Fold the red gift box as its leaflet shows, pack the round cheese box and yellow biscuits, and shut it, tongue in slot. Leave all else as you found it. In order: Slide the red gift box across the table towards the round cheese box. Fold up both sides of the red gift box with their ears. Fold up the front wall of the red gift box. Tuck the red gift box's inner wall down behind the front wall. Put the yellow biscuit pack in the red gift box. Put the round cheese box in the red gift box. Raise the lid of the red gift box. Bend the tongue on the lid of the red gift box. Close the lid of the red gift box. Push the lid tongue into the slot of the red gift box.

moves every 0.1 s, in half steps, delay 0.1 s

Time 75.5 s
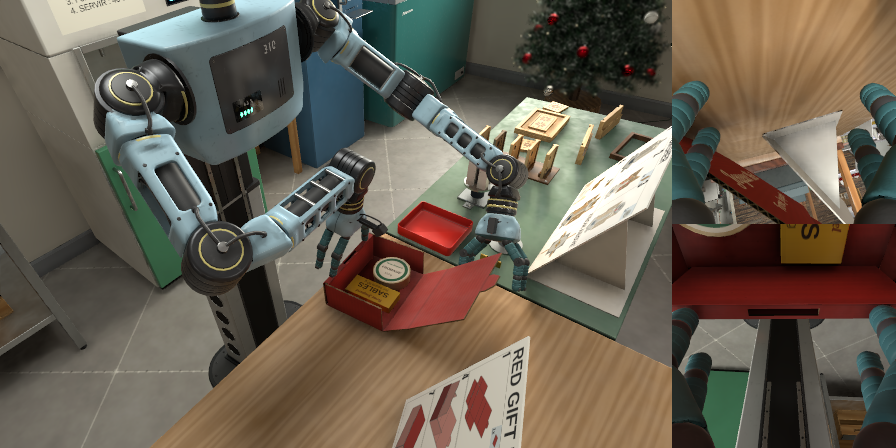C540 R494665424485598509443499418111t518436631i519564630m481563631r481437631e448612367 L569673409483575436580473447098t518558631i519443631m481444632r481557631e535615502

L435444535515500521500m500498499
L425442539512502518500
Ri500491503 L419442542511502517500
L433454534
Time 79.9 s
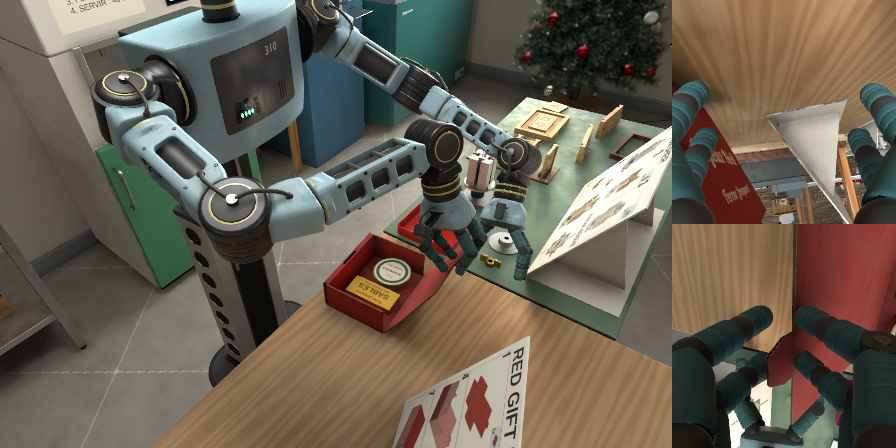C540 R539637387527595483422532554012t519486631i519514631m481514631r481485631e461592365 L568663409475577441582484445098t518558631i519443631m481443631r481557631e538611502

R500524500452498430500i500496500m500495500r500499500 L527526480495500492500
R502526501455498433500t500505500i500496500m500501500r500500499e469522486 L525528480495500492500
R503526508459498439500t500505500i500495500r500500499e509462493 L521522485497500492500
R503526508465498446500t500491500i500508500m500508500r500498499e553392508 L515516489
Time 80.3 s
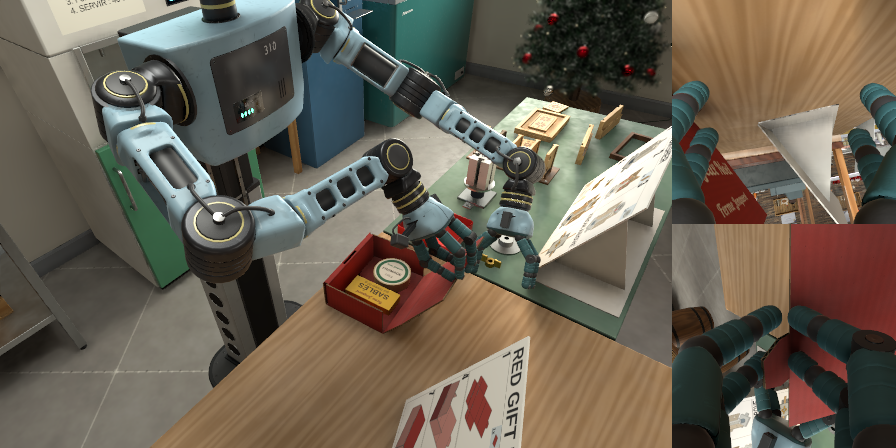C540 R539641387555575464438566543003t519491631i519510631m481511631r481484632e454597361 L571667407477576439581481445098t518558631i519443631m481443631r481557631e537611496

R500520504471498459500t500489500i500510500r500498499e570372523 L508510495498500495500
R494510493480500473500i500509500r500500499e561390530
R488496493t500486499i500514500m500516500r500490499e535420520
R478478500501500503500t500493500i500508500m500513501r500493499e511442504 L497498501
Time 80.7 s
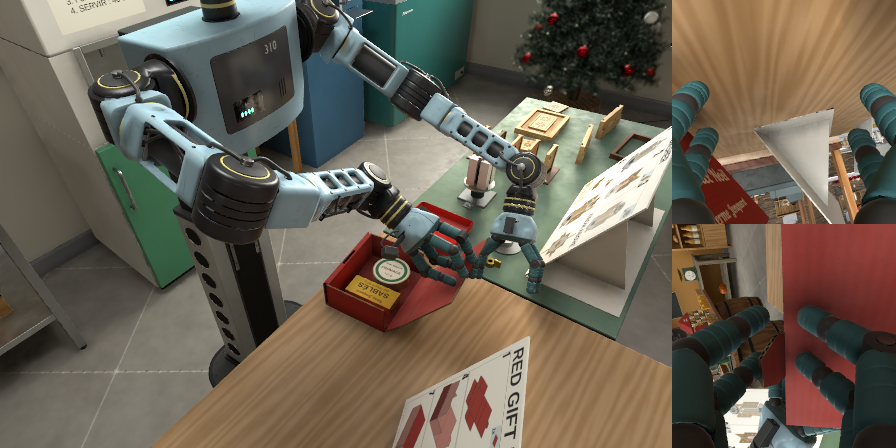C540 R540645388573550453459587529019t519482631i519517631m481517630r481481631e462581363 L574669405479576438581478445098t518558631i519443631m481443631r481557631e537610493

R464460514512500518500t500488500i500512500m500520500r500486499
R452450530522502532500t500494500i500507500m500512500
R437464553530502544500t500491500i500510500r500489500
R423488577535500552500t500493500i500508500r500494500
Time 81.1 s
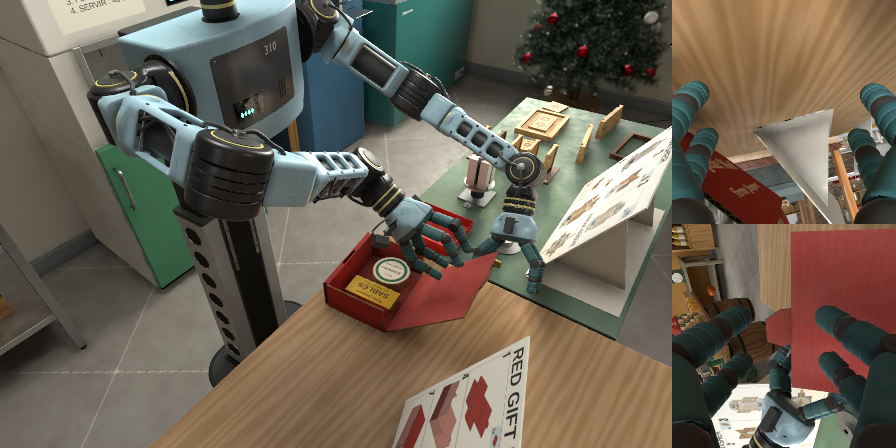C540 R535640390568559456452580534042t519470631i519529631m481535631r481467630e462572362 L574669405479576438580477445098t518558631i519443631m481443631r481557631e537610493

R408512604541500559500t500492500i500508500m500503500r500495500e504492506
R397530627545498565500t500492500i500508500m500505500r500495500
R387544647547498568500t500493500i500507500m500505500r500495500
R380556659545498565500t500493500i500508500m500507500r500493500
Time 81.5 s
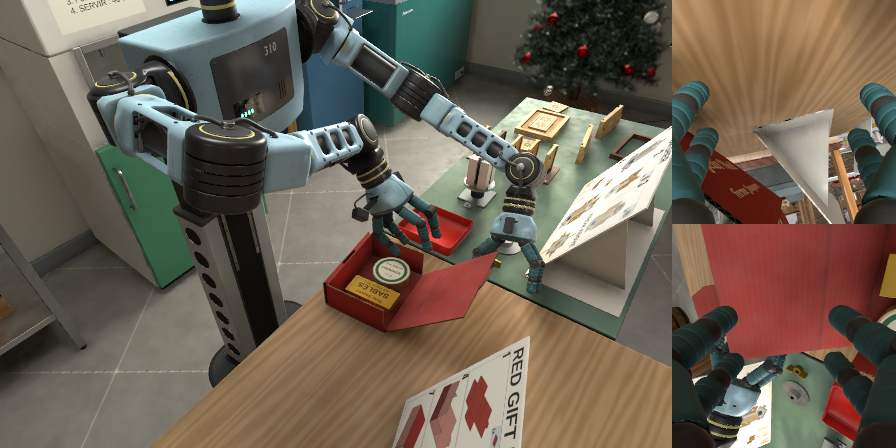C540 R520641406545585472431553549061t519461631i519538631m481539631r481461631e462569362 L574669405479576438581477445098t518558631i519443631m481443631r481557631e537611493

R375564666541500559500t500494500i500507500m500507500r500493500
R374570663533500547500t500493500i500508500m500508500r500492500e542568557
R374574653522500532500t500490500i500511500m500511500r500490500e542568568
R378574637514500518500t500493500i500508500m500507500r500493500e538566573
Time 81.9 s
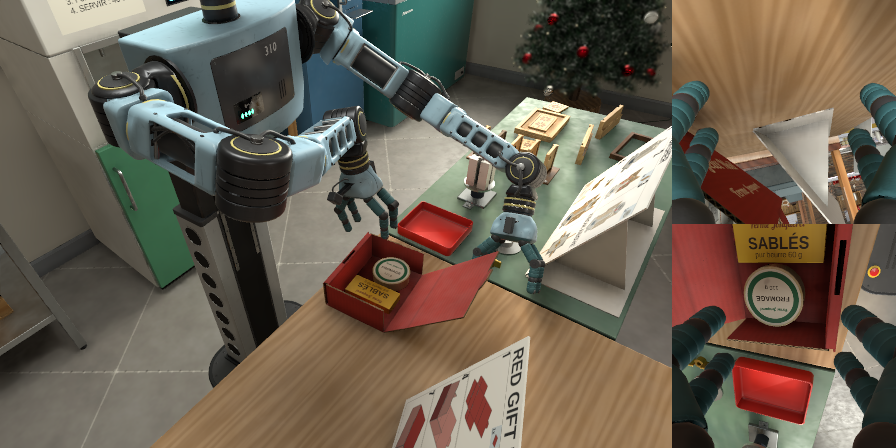C540 R502650431517598491420520556077t519453631i519547631m481547631r481453631e467577368 L574669405479576438581477445098t518558631i519443631m481443631r481557631e537611493

R391570614t500489500i500512500m500512500r500488500
R412558588
R444538555
R469520529r500497500
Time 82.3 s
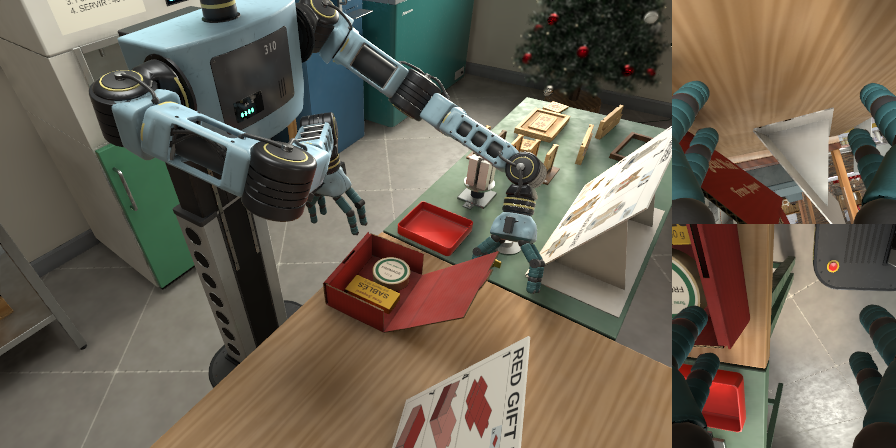C540 R485661448512599494419513557101t519441631i519559631m481559631r481442631e473587380 L574669406479576438581477445098t518558631i519443631m481443631r481557631e537610493

hold
hold
hold
hold
R518454464500498500500t500508500i500492500m500491500r500506500 L488490508501498503500
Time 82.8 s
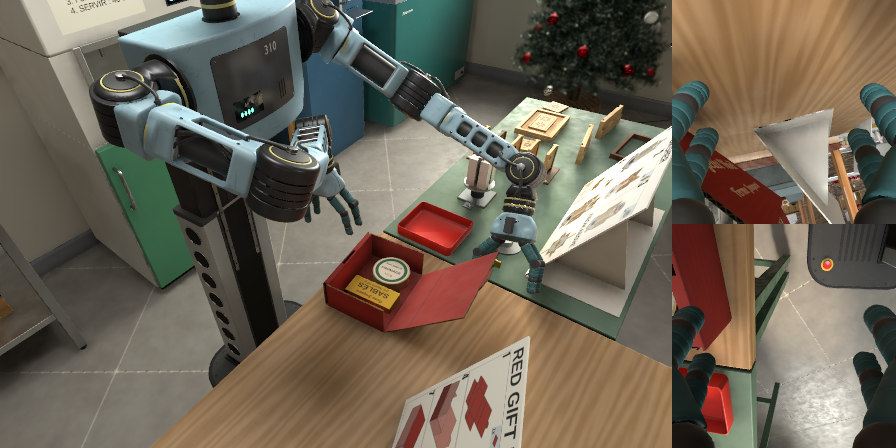C540 R483662451512599495419512557104t519440631i519560631m481560631r481440631e474590382 L574669405479576438581477445098t518558631i519443631m481443631r481557631e537610493

R540410430499496502500t500511500i500488500m500488500r500512500 L479482515502498505500
R560382397501496503500t500511500i500489500m500488500r500512500 L473476520504498506500
R571380379t500511500i500489500m500488500r500512500 L470474523506498507500
R578384367t500511500i500489500m500488500r500512500 L468472522506498507500
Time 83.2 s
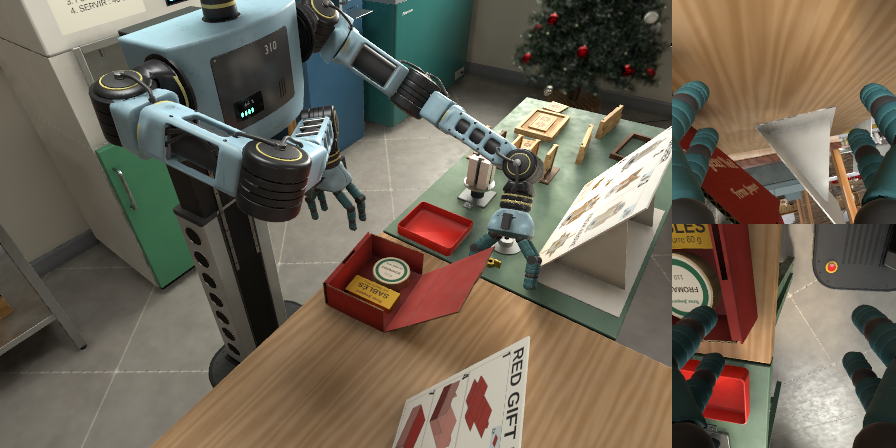C540 R488652443511599495418512556085t519450631i519551631m481551631r481449631e471583374 L572668407478576439582480446098t518558631i519443631m481443631r481557631e537611497

R586388357t500502500i500496500m500495500r500505500 L470474523505498508500
R593400356t500511499i500482499m500482499r500519499 L476480517
R601412357502500501500t500509500i500492500m500491500r500509500
R615436365501500503500t500504500i500496500m500497500r500503500
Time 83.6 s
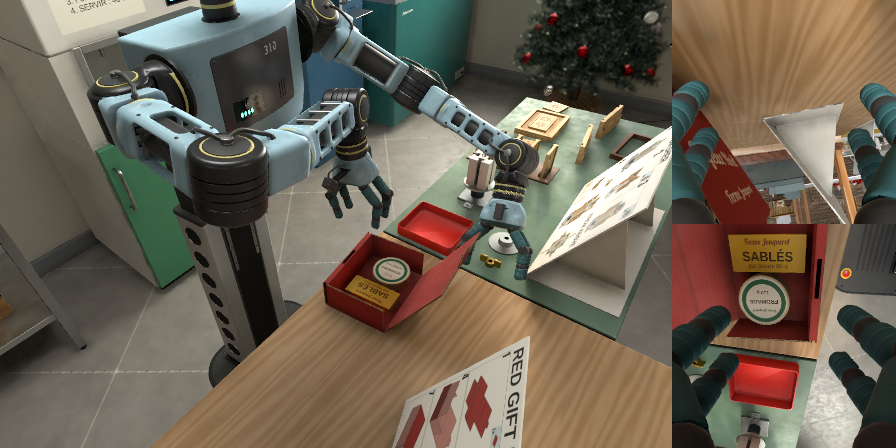C540 R502635421510599496417511555066t519458631i519541631m481540631r481460631e461572361 L568664411477577441583484446098t518558631i519443631m481443631r481557631e538611503

R629456372501500503500t500509499i500487498m500487498r500513498
R647478377502500505500t500505500i500495500m500495500r500505500 L497498501
R657492383503500503500i500495500m500495500
R626512408t500502500i500498500m500498500r500502500
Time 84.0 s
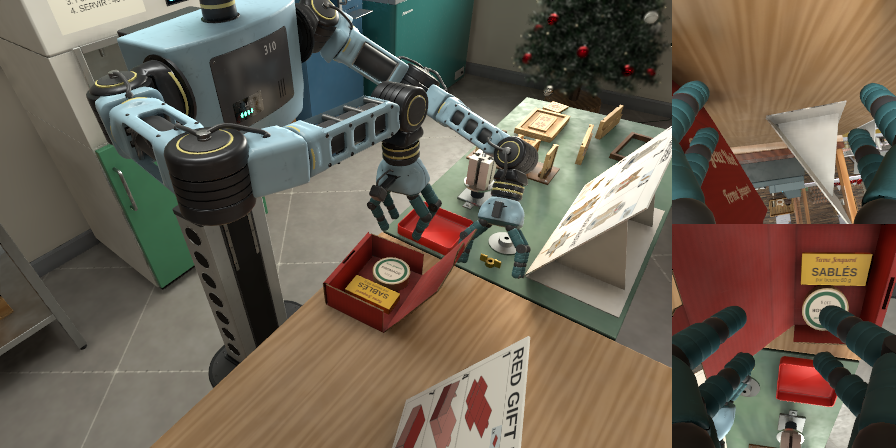C540 R519627403508600498417508555046t519468631i519531631m481530631r481470631e459570360 L567663411476577441583485446098t518558631i519443631m481443631r481557631e538611504

R583530440500500500500t500508499i500488498m500488498r500511498
R540544468t500505500i500496500m500497500r500503500
R516550487t500507499i500490498m500490498r500510498
R504540495498500495500t500503500i500498501m500498501r500502501
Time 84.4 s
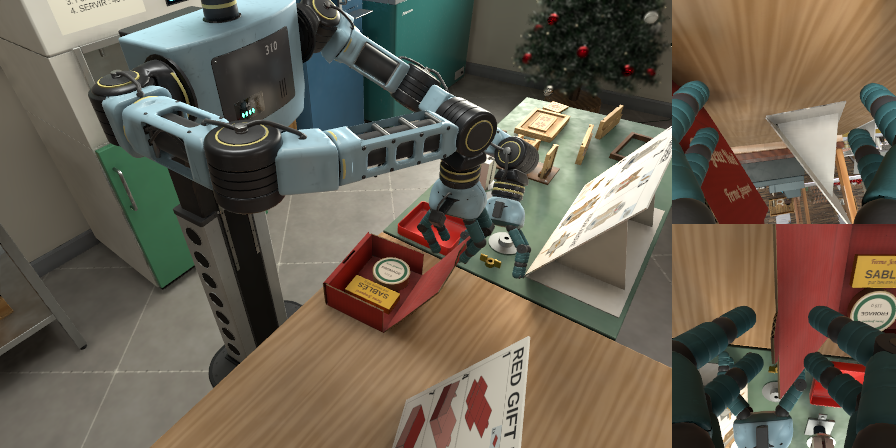C540 R539630389505600500417504555030t519476631i519522630m481521630r481478630e467573367 L567663411476577441583485446098t518558631i519443631m481443631r481557631e538611504

R498524499496500494500t500504500i500497501m500497501r500503501
R497510501495500492500t500503500i500497501m500498501r500502501
R495502502495500492500t500504501i500496501m500497501r500503501
R495500502495500492500t500504500i500495500m500496500r500504500
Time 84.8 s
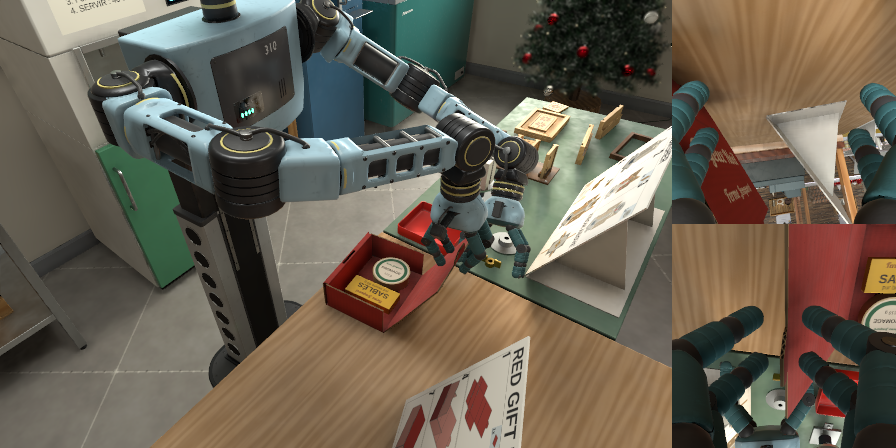C540 R540635388507600498417507555024t519479631i519520631m481519631r481480631e467575367 L567663411476577441583485446098t518558631i519443631m481443631r481557631e538611504

R495498502497500492500t500504500i500495500m500496500r500504500
R496498500498500495500t500505500i500494500m500495500r500505500
Rt500504500i500495500m500496500
Rt500504500i500495500m500496500r500504500
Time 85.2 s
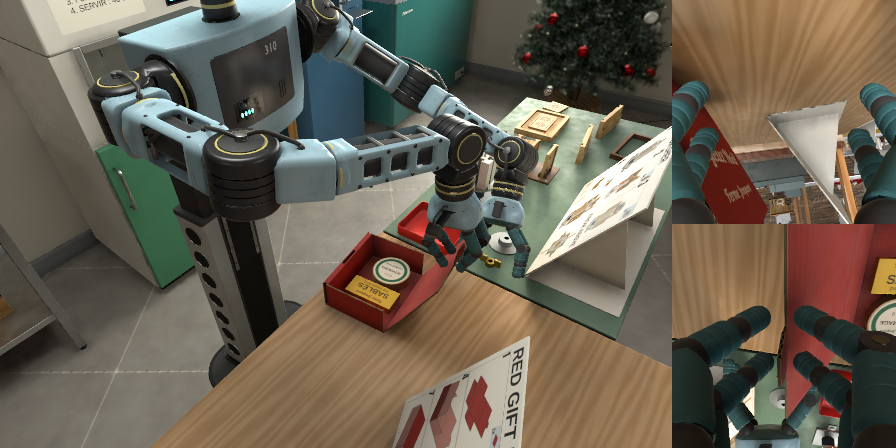C540 R539635389512599496417512555013t519485631i519514631m481514631r481485631e465574366 L567663411476577441583485446098t518558631i519443631m481443631r481557631e538611504

R496500500t500505500i500495500m500495500r500504500
Ri500495500r500504500
Rt500504500i500495500m500495500r500504500
Rt500505500m500495500r500505500
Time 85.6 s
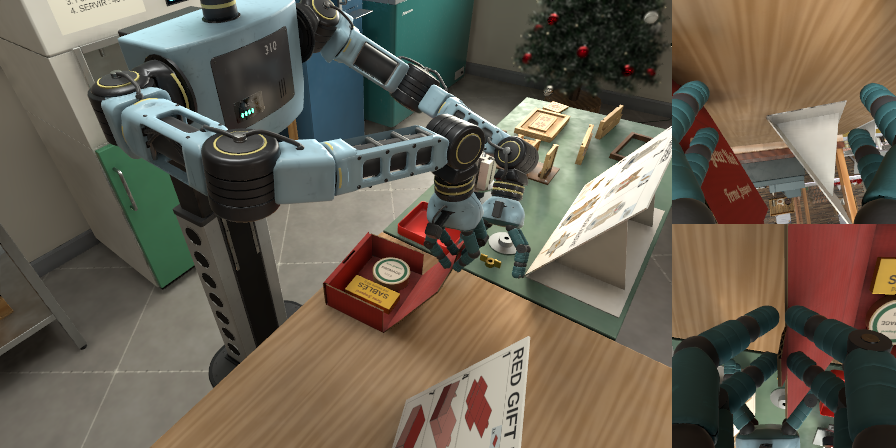C540 R539635389512599496417513555001t519490631i519508631m481509631r481490631e465574365 L567663411476577441583485446098t518558631i519443631m481443631r481557631e538611504

R497498501497500497500m500498500r500499500 L503506497
R497500501493500491500t500504498i500492496m500493497r500508497 L508512495
R501506496483500476500t500511494i500480489m500482490r500519490 L514520492499500497500
R507514492474502462500t500519488i500469479m500470480r500531480e481490482 L517524489498500495500
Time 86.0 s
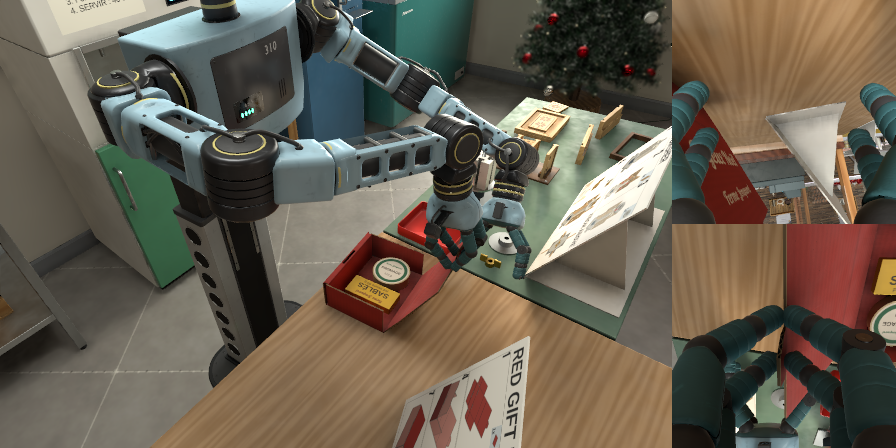C540 R539635389514599494418515555000t519493631i519506632m481507631r481490631e465574365 L568664411475577441583485446098t518558631i519443631m481443631r481557631e538611503

R513522490467502453500t500522485i500465473m500466474r500535474 L520526488495500492500
R514528491465500448500 L520528486494500489500
R513532490465498446500 L520530486492500486500
R512536492464498443500t500521487 L520532486491498484500
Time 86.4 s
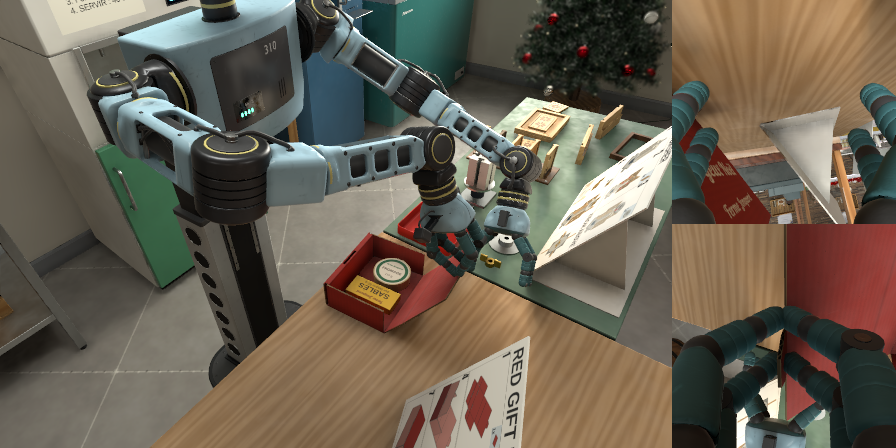C540 R541639387535591478424541551000t519495629i519504631m481505630r481493631e462573362 L571668409478576439582481446098t518558631i519443631m481443631r481557631e537611498

R512540492464498443500 L514524491492498486500
R514542492464498445500
R513540494467498448500e515544521
R510538495471498454500e528524532
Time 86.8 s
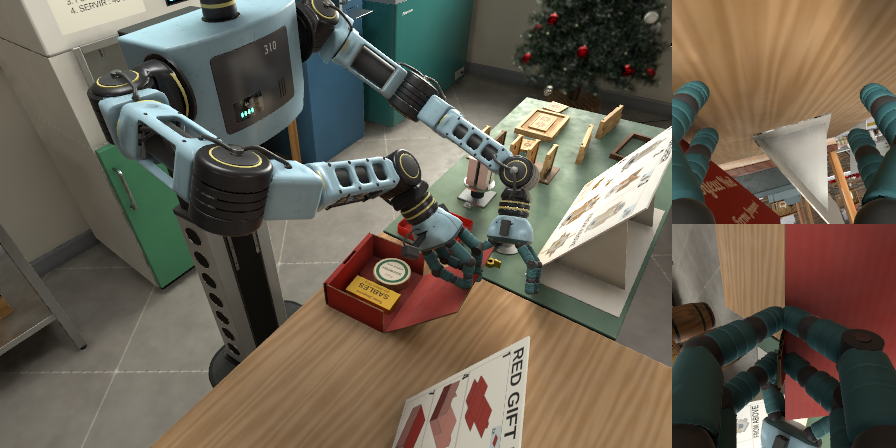C540 R544646385560571463441570540000t519495629i519504631m481505630r481492631e462578362 L574673407483575436581473448098t518558631i519443631m481443631r481557631e536612496

R505526498478500468500e527508530 L499498502
Rt500520487r500534475
R500502500495500492500t500514492i500475483m500476484r500526484
R496498500t500501499i500494495m500494496r500509495
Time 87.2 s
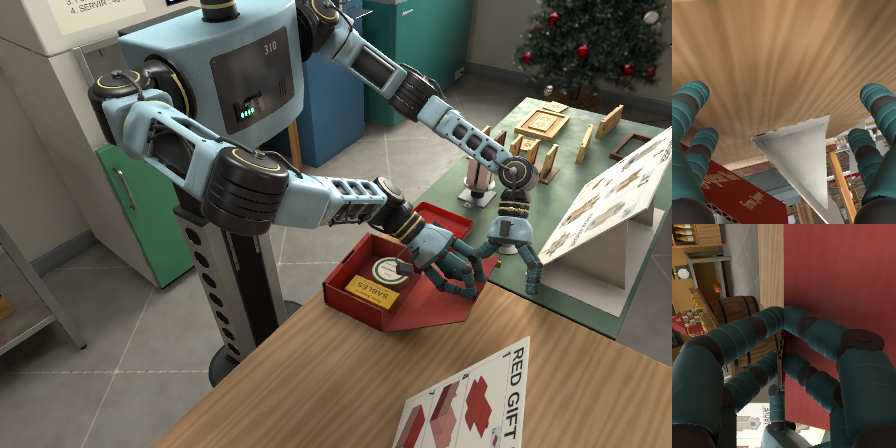C540 R546652384572552455457585529000t519495629i519504631m481505630r481492631e465581366 L574673407484575436581473448098t518558631i519443631m481443631r481557631e536613496

R492494503500500500500t500481502i500520500m500519501r500484500
R489486506503500503500t500492502i500510501m500509501r500493501
R477466515509500514500t500483502i500520502m500522501r500480501
R465446523516500525500t500496500i500507500m500509500r500490500
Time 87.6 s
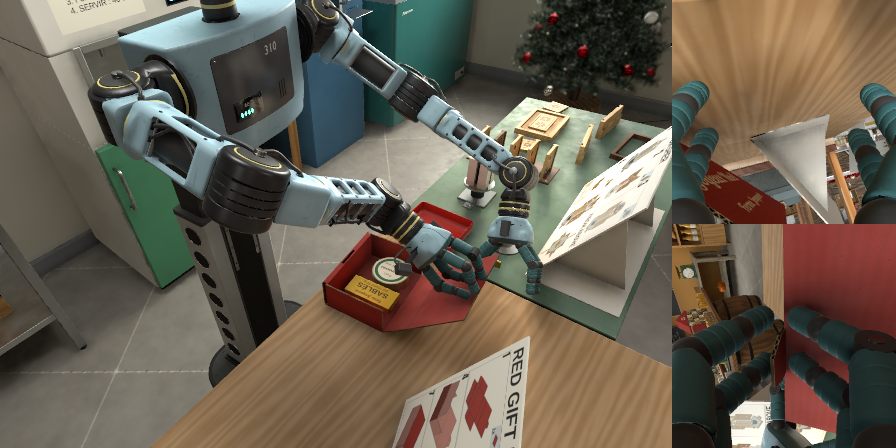C540 R546651384573551455457586529014t519483631i519514630m481514631r481484631e465580366 L575673407484575436581473448098t518558631i519443631m481443631r481557631e536613496

R446448539523500535500t500485500i500517500m500518500r500480499
R431466555528500543500t500496500i500505500m500503500r500497500e483452483 Le501498492
R415490581534500550500t500487500i500514500m500512500r500490500e490468492
R400506603538500556500t500495500i500506500m500504500r500498500e501480503
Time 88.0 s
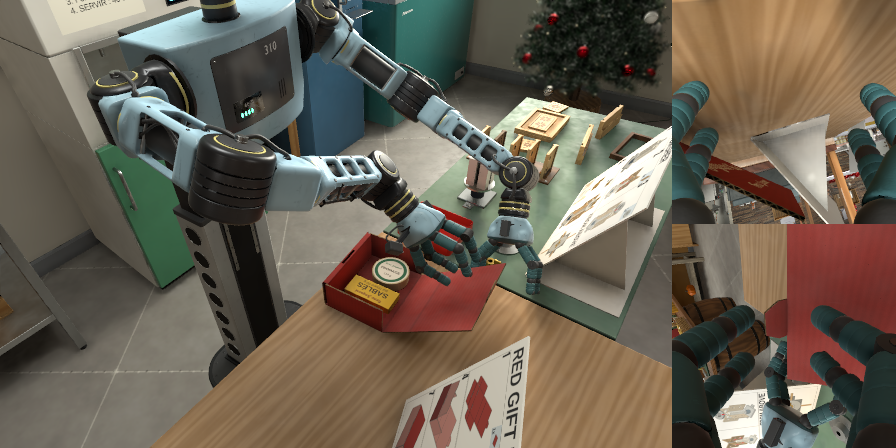C540 R539644390563567461445575537039t519472631i519527631m481529631r481469631e462573362 L574673407484575436581473448098t518558631i519443631m481443631r481557631e536612496

R385518629541500561500t500489500i500512500m500511500r500491500
R374526646542498564500t500496500i500505500m500505500r500496500
R365534658541498561500t500490500i500510500m500510500r500490500
R361540663536500555500t500495500i500506500m500506500r500495500
